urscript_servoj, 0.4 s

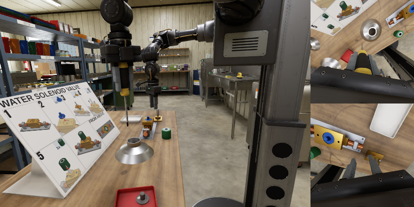R joints 89 13 -116 107 -65 -8 137, 443 -104 102, 0 0 -100, 72 -70 0, 38. L joints 117 49 -116 135 -74 10 137, 390 311 272, -2 0 -100, -59 -81 1, 29. Torso joints 801. Camera 138 759 336, 31 -92 -23, -95 -32 -3
servoj([1.5584, 0.2188, -2.0189, 1.8610, -1.1386, -0.1358, 2.3874]) # right
rq_move(168) # right
servoj([2.0431, 0.8516, -2.0327, 2.3585, -1.2912, 0.1670, 2.3938]) # left
rq_move(188) # left
set_torso([0.801])

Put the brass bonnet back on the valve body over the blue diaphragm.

servoj([1.5456, 0.3610, -2.0840, 1.8989, -1.0857, -0.1846, 2.1378]) # right
servoj([2.0262, 0.8523, -2.0386, 2.3548, -1.2861, 0.1474, 2.3888]) # left
rq_move(254) # left
set_torso([0.807])
